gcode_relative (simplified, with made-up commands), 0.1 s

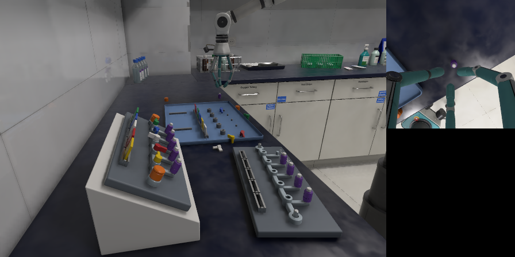R 319 -699 73, 0 0 -100, -97 -25 0, 26, tips 0 -20 200, 17 10 199, -17 9 200. Base. Camera 827 387 326, -29 -88 -38, -95 32 -2

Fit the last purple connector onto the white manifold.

G91 G1 X-0.2 Y0.0 Z-0.3 A0.0 B0.0 C0.0 S26.3
